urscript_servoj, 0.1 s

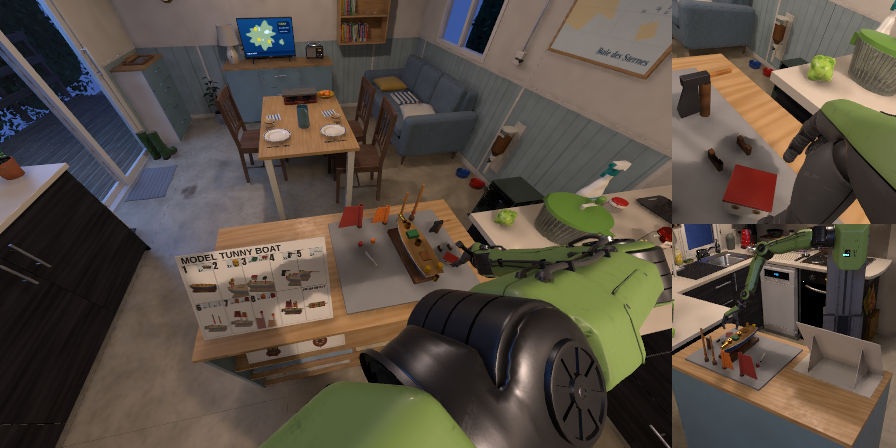R joints -54 70 74 -25 150, 197 -693 76, 29 -2 -96, 5 -100 3, 40, tips 15 9 124, 15 84 125, 7 43 74, -10 40 66. Torso joints 941. Base. Head -37 49. Camera 113 -47 794, 53 -39 -75, -60 -80 0
servoj([-0.9351, 1.2149, 1.2987, -0.4423, 2.6110])
rq_move(150)
set_thumb([0.015, 0.009, 0.124])
set_index([0.015, 0.084, 0.125])
set_middle([0.007, 0.043, 0.074])
set_ring([-0.010, 0.040, 0.066])
set_torso([0.941])
set_base([0.000, 0.000, 0.0000])
set_head([-0.6427, 0.8525])

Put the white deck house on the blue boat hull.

servoj([-0.8773, 1.1778, 1.2499, -0.3944, 2.5219])
rq_move(149)
set_middle([0.007, 0.044, 0.073])
set_head([-0.6412, 0.8529])
